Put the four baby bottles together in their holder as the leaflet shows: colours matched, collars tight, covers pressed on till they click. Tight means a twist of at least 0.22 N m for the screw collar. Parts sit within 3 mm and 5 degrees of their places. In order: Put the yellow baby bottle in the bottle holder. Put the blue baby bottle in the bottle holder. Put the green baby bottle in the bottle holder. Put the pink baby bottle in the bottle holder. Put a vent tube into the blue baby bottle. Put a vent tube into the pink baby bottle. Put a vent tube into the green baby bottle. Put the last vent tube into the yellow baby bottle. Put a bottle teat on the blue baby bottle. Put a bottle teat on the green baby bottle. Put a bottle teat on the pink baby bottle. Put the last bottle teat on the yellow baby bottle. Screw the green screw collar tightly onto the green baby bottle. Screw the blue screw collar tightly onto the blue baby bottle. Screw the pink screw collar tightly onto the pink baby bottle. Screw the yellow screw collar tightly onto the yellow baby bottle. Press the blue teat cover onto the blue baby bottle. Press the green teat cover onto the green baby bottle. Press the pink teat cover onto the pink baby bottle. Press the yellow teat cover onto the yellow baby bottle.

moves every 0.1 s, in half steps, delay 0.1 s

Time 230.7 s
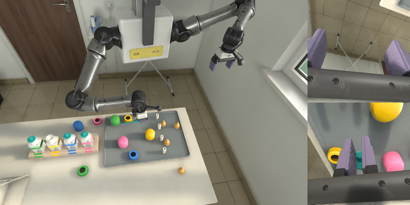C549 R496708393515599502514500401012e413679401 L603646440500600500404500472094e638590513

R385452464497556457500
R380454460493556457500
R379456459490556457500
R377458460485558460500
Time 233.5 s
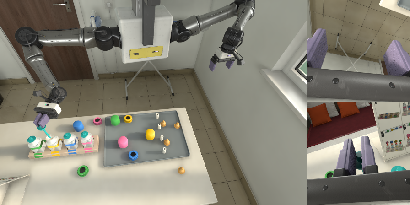C549 R382674357488502401401500512012e349627460 L602646440500600500404500472094e638590513

R500584500
R502578499
R502562499
R503546501
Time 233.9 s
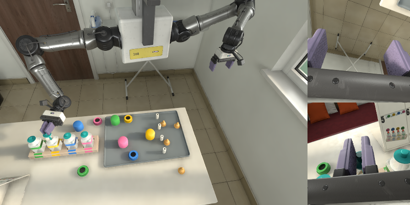C549 R382691357488502401401499512012e351633451 L602646440500600500404500472094e638590513

R500532500
R500524500
R499514498
hold
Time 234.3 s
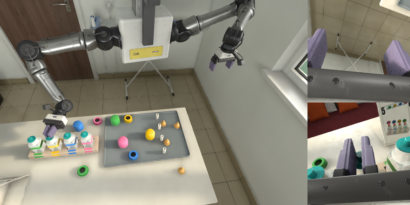C549 R382697357488502401401499512012e352636446 L602646440500600500404500472094e638590513

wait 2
R499502503500500500515
hold
R500502500
hold
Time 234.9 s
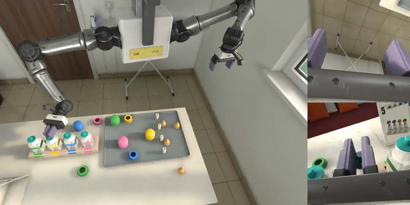C549 R382697357488502401401500512012e352636446 L602646440500600500404500472094e638590513

hold
hold
hold
hold
R502492520500500500517
